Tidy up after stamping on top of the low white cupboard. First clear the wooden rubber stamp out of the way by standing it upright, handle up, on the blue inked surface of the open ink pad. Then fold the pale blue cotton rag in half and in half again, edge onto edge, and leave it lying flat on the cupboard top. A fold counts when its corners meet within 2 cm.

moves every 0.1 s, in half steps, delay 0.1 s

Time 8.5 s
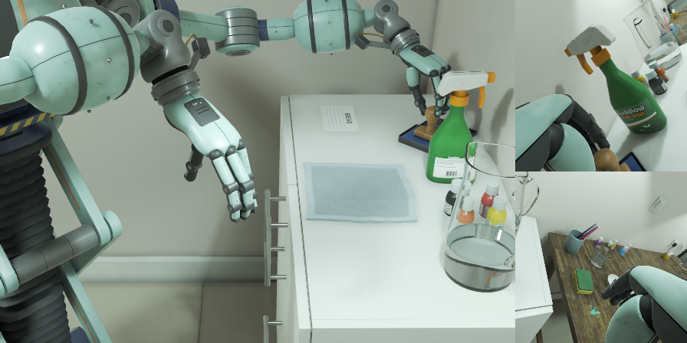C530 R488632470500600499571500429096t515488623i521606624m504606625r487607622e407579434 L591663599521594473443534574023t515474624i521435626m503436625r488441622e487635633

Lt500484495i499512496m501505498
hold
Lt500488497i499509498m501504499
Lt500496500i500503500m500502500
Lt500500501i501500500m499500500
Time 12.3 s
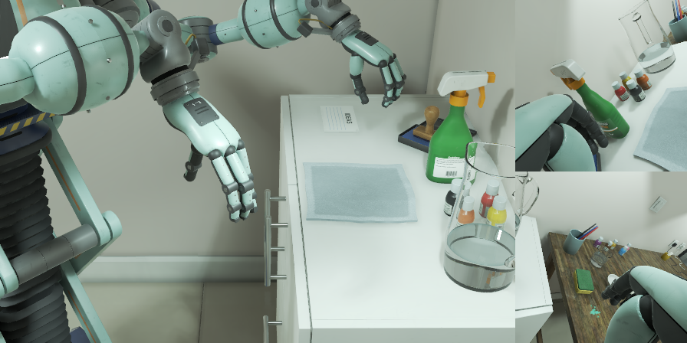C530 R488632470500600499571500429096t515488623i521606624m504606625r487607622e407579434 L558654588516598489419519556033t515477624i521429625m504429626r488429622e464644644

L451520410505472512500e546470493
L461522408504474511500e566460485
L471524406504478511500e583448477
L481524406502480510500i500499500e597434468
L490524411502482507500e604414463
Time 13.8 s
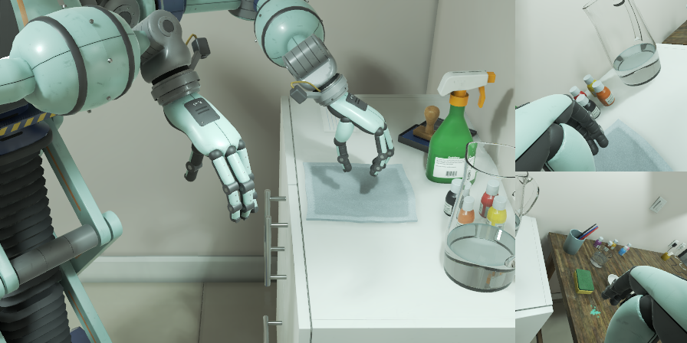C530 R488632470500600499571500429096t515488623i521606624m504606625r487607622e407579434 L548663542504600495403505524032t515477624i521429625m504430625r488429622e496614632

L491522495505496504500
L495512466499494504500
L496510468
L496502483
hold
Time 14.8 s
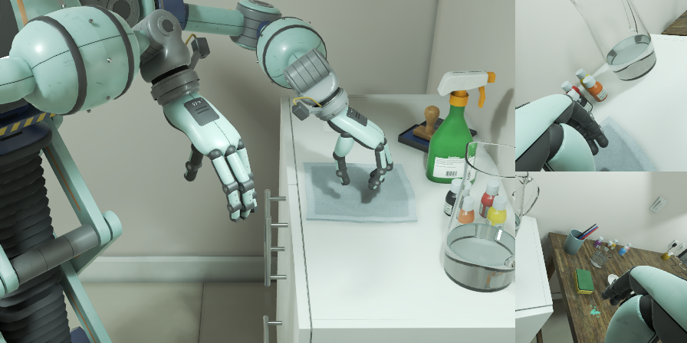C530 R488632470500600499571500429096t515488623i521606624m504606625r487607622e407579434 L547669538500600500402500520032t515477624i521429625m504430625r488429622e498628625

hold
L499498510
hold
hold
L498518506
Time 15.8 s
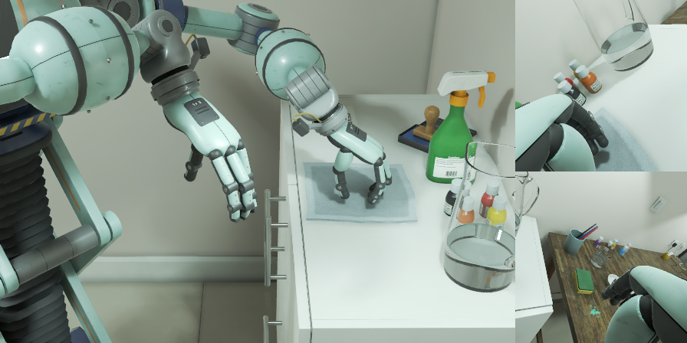C530 R488632470500600499571500429096t515488623i521606624m504606625r487607622e407579434 L547677538500600500402500520032t515477624i521429625m504430625r488429622e496630625

L498514506
hold
hold
hold
hold
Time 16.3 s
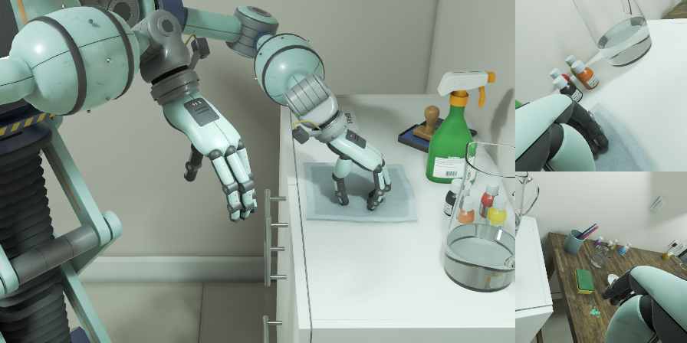C530 R488632470500600499571500429096t515488623i521606624m504606625r487607622e407579434 L547680538500600500402500520032t515477624i521429625m504430625r488429622e496632625

hold
L498496506
hold
hold
hold
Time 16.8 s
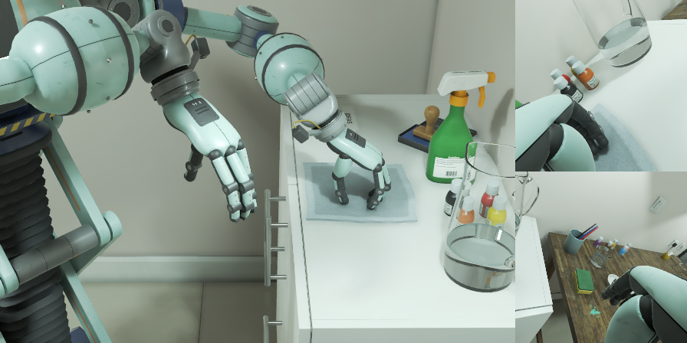C530 R488632470500600499571500429096t515488623i521606624m504606625r487607622e407579434 L547680539500600500402500520032t515477624i521429625m504430625r488429622e496632625

Rt500503501i500497501m500497500r500497500 L498500487
Rt500507501i500493501m500493500r500493500 L498502469
Rt500510501i500490501m500490500r500490500 L498502451
Rt500510500i500490500m500489500r500490500 L499500443
Rt500510500i500491500m500489500r500490500 L498498438
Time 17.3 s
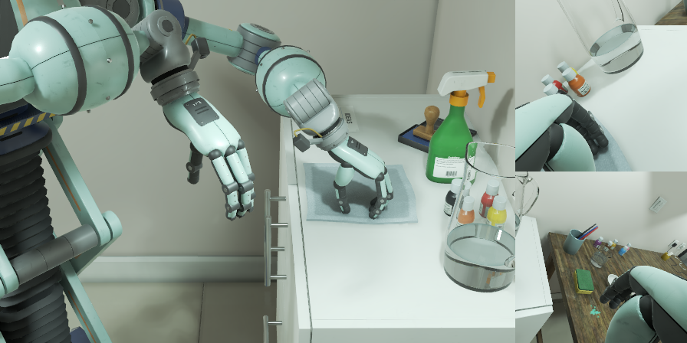C530 R488632470500600499571499429085t515497624i521596626m504598625r488598622e407579434 L547680530500600500402500519032t515477624i521429625m504430625r488429622e497639618

Rt500510500i500490500m500489500r500489500 L498498438
Rt500511500i500490500m500489500r500489500 L498498435
Rt500511500i500489500m500489500r500489500 L498498435
Rt500511500i500489500m500489500r500489500 L498498438
Rt500510500i500489500m500489500r500489500 L499498443
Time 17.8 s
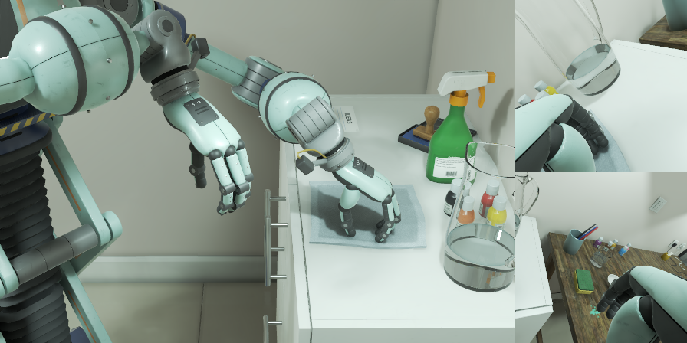C530 R488632470500600499571499429052t515513624i521580626m504580625r488581622e407579434 L548680513500600500402500519032t515477624i521429625m504430625r488429622e500649599

Rt500509500i500495500m500495500r500495500 L498498456
Rt500502500i500495500m500495500r500495500 L498498469
Rt500503500 L496498486
Rt500503499i500496499
Rt501514497i500492498m500496499
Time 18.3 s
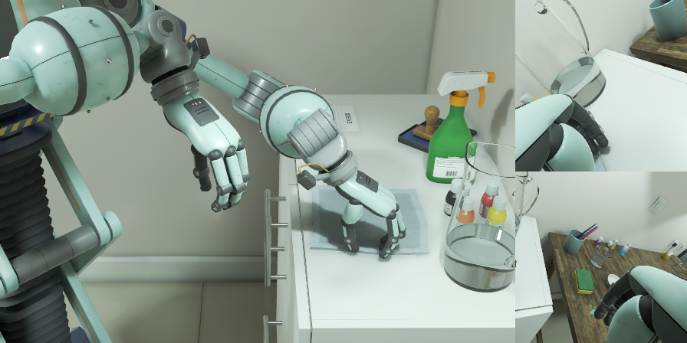C530 R488632470500600499571500429034t515522624i521570626m504570625r488571622e407579434 L548680504500600500402500519032t515477624i521429625m504430625r488429622e501652588

Rt500501500i500501500m500501500
Ri500503501m500501500
hold
R497498503 L499500502
R496498505
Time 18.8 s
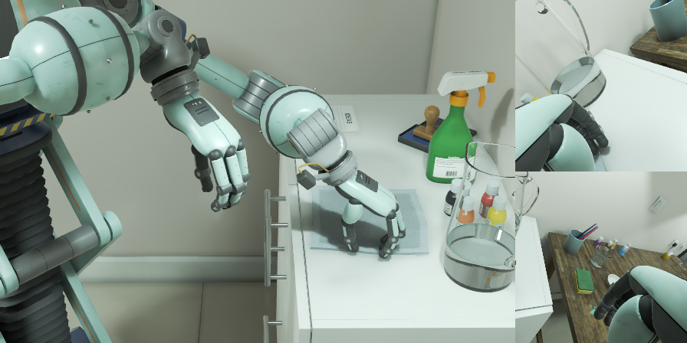C530 R488632470500600499571500429031t515524624i521570626m504570625r488571622e407579434 L548680504500600500402500519032t515477624i521429625m504430625r488429622e501652588

hold
hold
hold
L498480514
L498464530
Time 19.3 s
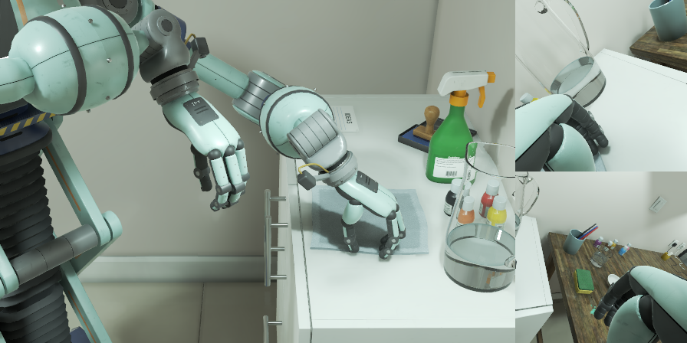C530 R488632470500600499571500429031t515524624i521570626m504570625r488571622e407579434 L548680504500600500402500519032t515477624i521429625m504430625r488429622e501652588

L499474550
L498502557
R497498503 L499522544
L499532523
L499522507
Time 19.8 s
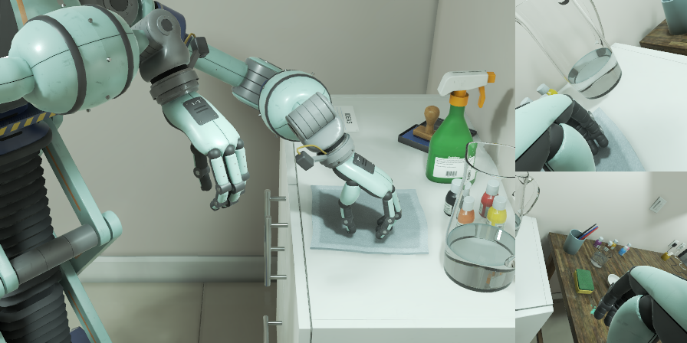C530 R488632470500600499571499429031t515524624i521570626m504570625r488571622e407579434 L548679514500600500402500519032t515477624i521429625m504430625r488429622e500649599

L498508499
L498500485m500499500
L498500466
L496500449
L498500445m500499500
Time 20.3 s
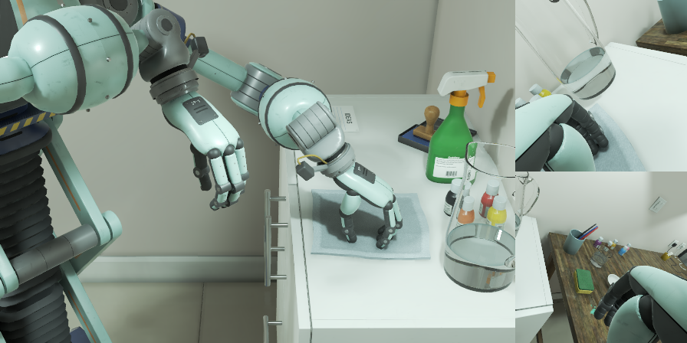C530 R488632470500600499571499429031t515524624i521570626m504570625r488571622e407579434 L548681510500600500402500519032t515477624i521429625m504430625r488429622e500651596

L498500451e508506433
L497500463
L497500482i500501500
hold
L499500502t501500501
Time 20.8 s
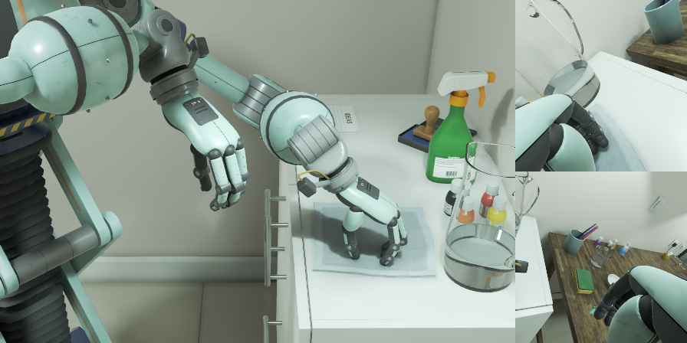C530 R488632470500600499571499429031t515524624i521570626m504570625r488571622e407579434 L548681500500600500402500519032t515477624i521430625m504430625r488429622e501652584

hold
R500500503 L497496503
R512508510500492500500 L498474506t501501500
R527518518500484500500 L498450514
R546530527500476500500 L489446540i500499500
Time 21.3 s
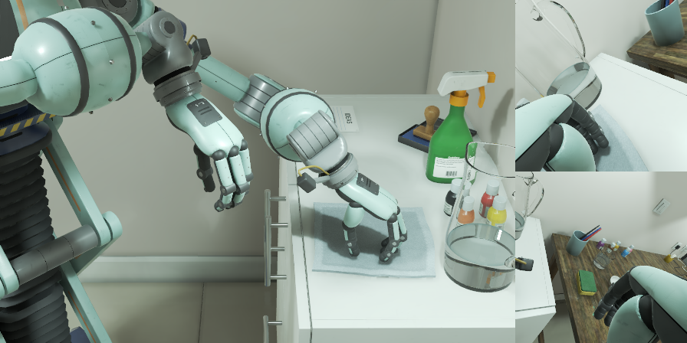C530 R490633471500600499574500432031t515524624i521570626m504570625r488571622e407579434 L548677500500600500402500519032t515477625i521430625m504429625r488429622e502652584

R558538534500470500500 L475456571500502500500
R564542539501466498500 L467474593500504500500t499500500
R565540538500466497500 L463488603500504500500
R565542538500466497500e538564530 L462496608500504500500e483460605
R565542538501466498500e538574533 L463498603
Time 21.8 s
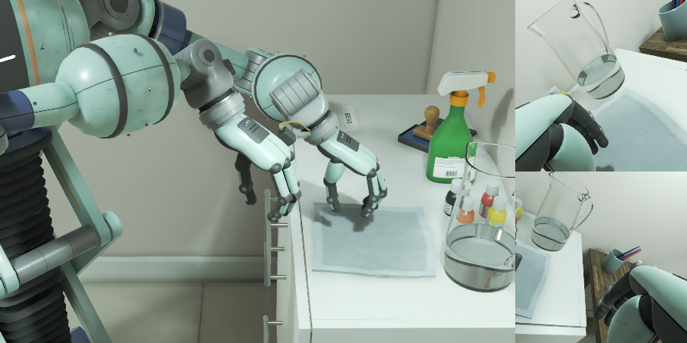C530 R506644480500600499590500456031t515524624i521570626m504570625r488571622e416587440 L540670521501600500402501522033t515477625i521429625m504429625r488429622e501646603

R564544537501466498500e535566539 L469498584500502503500
R562544535500466497500e534556543 L479498561500502503500e488458550
R558546537500466497500 L488498535
R554544539501466498500
R544560541501466498500
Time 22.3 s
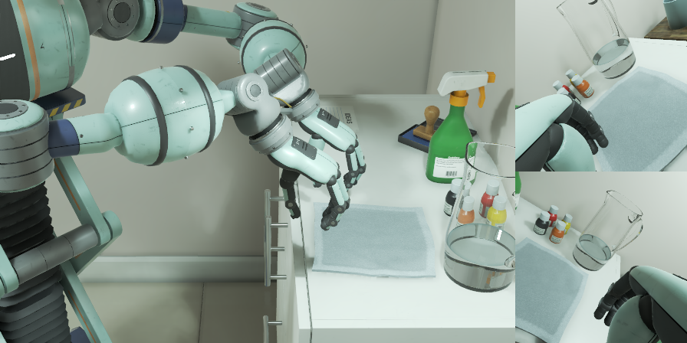C530 R523656490500600499599500486031t515524624i521570626m504570625r488571622e425600451 L534669536500600500403500524033t515477625i521429625m504429625r488429622e496630626

R540558543500468497500
R528548535500474497500
R515532526501482498500
R504516514501490498500
hold
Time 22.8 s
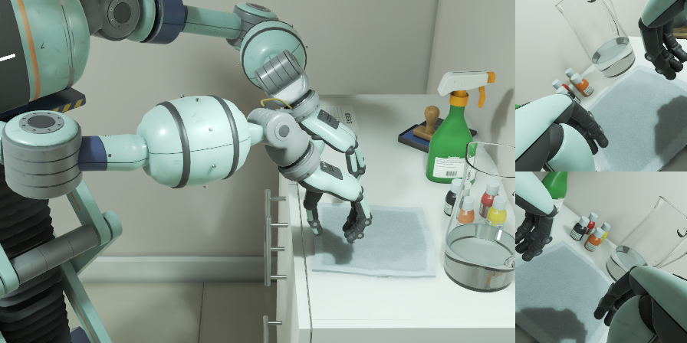C530 R531669498500600500600500510031t515524624i521570626m504570625r488571622e430611463 L534669536500600500403500524033t515477625i521429625m504429625r488429622e496630626

hold
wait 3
L499498507
R496496502
hold
L499500507
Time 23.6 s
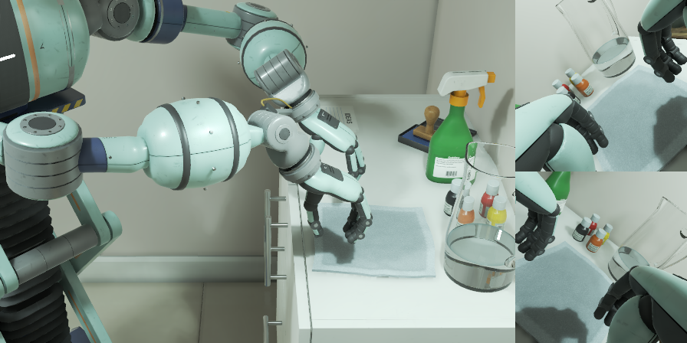C530 R532669498500600500599500510031t515524624i521570626m504570625r488571622e431611464 L534669536500600500403500524033t515477625i521429625m504429625r488429622e496630626

hold
R493502502 L498502506
R493518502 L499518504
R493536502 L500536506
R495542503 L500540506
R493538502 L500536506
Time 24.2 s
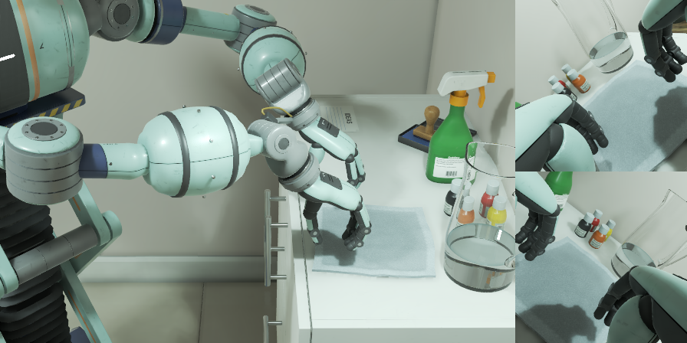C530 R531674498500600500599500511031t515524624i521570626m504570625r488571622e431613464 L534674536500600500403500524033t515477625i521429625m504429625r488429622e495632626

R493530502 L500530506
R493524502 L498524506
L499512504
R495502503 L499504504
hold
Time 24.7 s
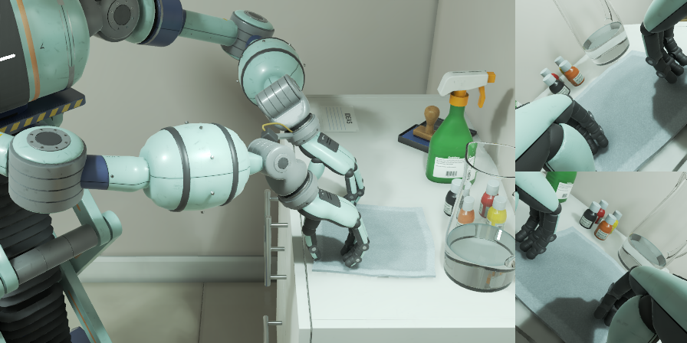C530 R531681499500600500599500511031t515524624i521570626m504570625r488571622e430618466 L535681536500600500403500524033t515477625i521430625m504429625r488429622e494635626

Lt500499499
Rt500501500i500497500m500499500r500498500 Lt500497499i500502500m500501500r500502500
R493500502t500505500i500494500m500495500r500495500 L499504504t500494500i500505500m500505500r500505500
R495504503r500495500 L499506504t500496500r500505500
Rt500504500i500494500m500495500r500495500 Lt500496500i500505500m500504500r500505500
Rt500504500i500494500m500495500r500495500 L497506503500500500500t500496500i500505500m500504500r500505500
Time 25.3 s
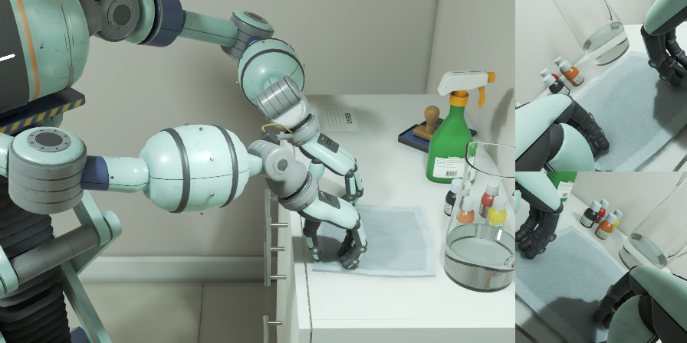C530 R531682499500600500599500511022t515528624i521565626m504566625r488566622e430618466 L535681536500600500403500524024t514473624i521434625m504434625r488434622e493635626

Ri500494500m500495500r500495500 Li500505500m500504500r500505500
R495498503t500504500i500494500m500495500r500495500 Lt501496500i500505500m500504500r500505500
Rt500504500i500494500m500495500r500495500 Lt501496500i500505500m500504500r500505500
Rt500504500i500493499m500495500r500495500 Lt501495500i500505500m500504501r500505500
R496500505t500504500i500493499m500495500r500494500 L497506503t500495500i500506500m500504501r500505500
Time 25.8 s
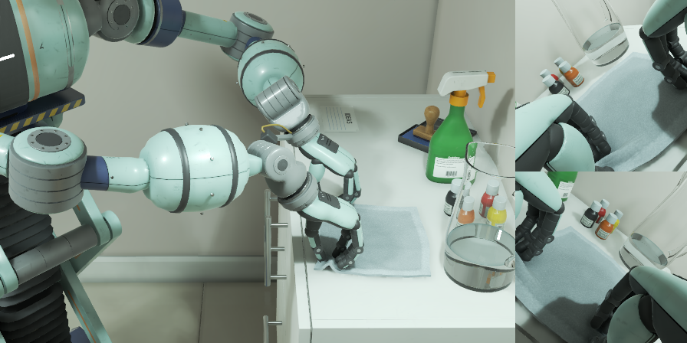C530 R531682499500600500599500511009t515533624i521556626m504558625r488558622e430618466 L535681536500600500403500524013t515468624i521441626m504440625r488442622e493635626

Rt500505500i500493499m500495500r500494500 Lt500495500i500506500m500504500r500505500
Rt500505500m500495500r500494500 Lt500495500i500506500m500505500r500505500
R495498503t500506500i500495499m500495500r500494500 Lt500495500i500506499m500505500r500505500
Rt500508500m500495500r500495500 Lt500494499i500507498m500505500r500506500
Rt500507499m500494499 Lt500494499m500506499
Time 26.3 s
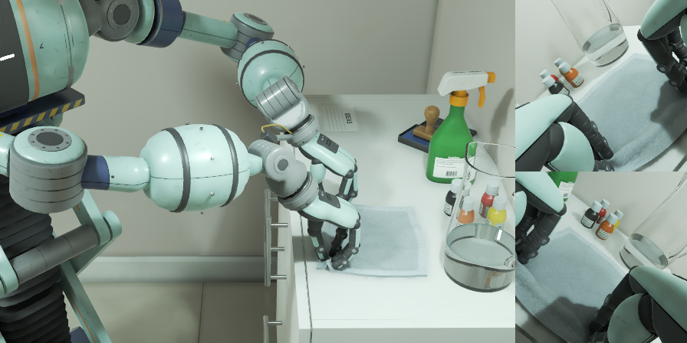C530 R531682499500600500599500511001t515535626i522551626m504552626r487549622e431618466 L535681535501600500403501524002t515464625i521447626m504446626r488449622e493636625

Rt500511497i499494498m500497499 Lt500497499i500503499m500506499
Rt501517494i499491496m500495497 Li499502499m500506499
Rt502521492i498489495m501494496 Lt501491498i499504499m500502499
Rm501494497 Lt502485496i499507498m500503498
Lt502480493i499510496m501504497
L498506506t502480493i499511496m501505497
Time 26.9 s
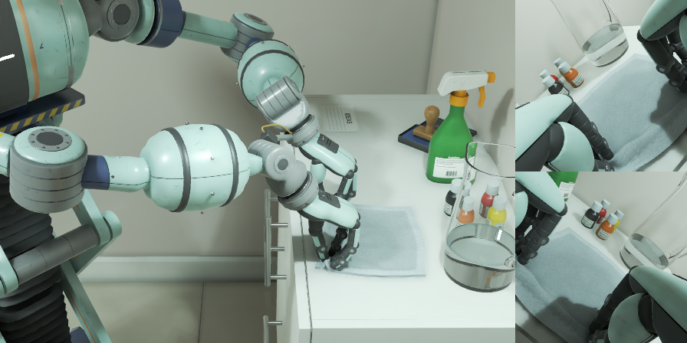C530 R531682499500600500599500511000t515537625i520549625m504551626r488547622e431618466 L535681535500600500403500524000t514464625i521448626m504449626r488453622e494636625

hold
R494496500 L496502505500500500500
R489472501501500493500 L489480506498500496500
R479444503503500484500 L482452508498500493500
R470416501506500478500 L475418507499500492500
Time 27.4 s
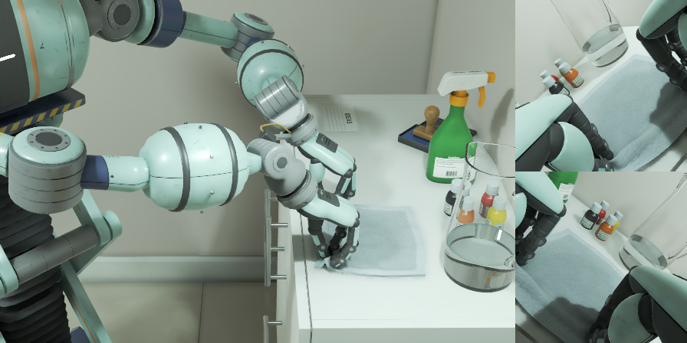C530 R531680499502600501599498511000t515538625i520546624m504551626r488547622e430617464 L534679535501600499403501524000t514463625i521449626m504448626r488453622e494635626

R465398501506500478500e473470437 L471398509500500494500
R468390504503500481500e477464451 L474390509502500501500
R471392506499500486500e479464463 L479390509503500508500
R476392506498500487500t502518494e485458474 L485390505505502512500
R486404504498502487500 L492404503505502510500
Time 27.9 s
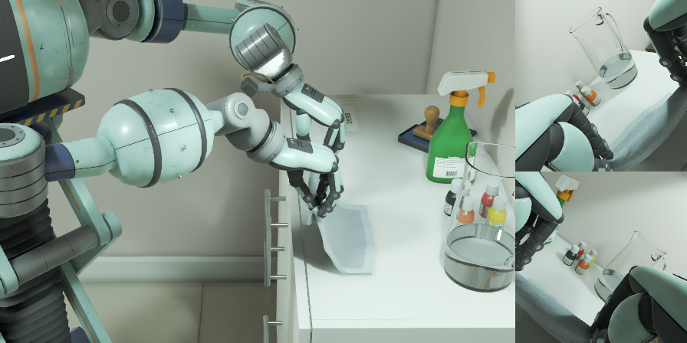C530 R524654500520598504597480510000t515538625i520547624m504551626r488547622e423606448 L528654536503600500403503524000t514463625i521449626m504448626r488453622e498627624

R516458500 L517458502501500493500e521488473
R545520500501500496500 L544520501496498478500e499480513
R561558497504498490500 L561556506494498479500
R562566496506498478500 L565568504495498488500
R558570492506498471500 L564570500495500493500e493552486
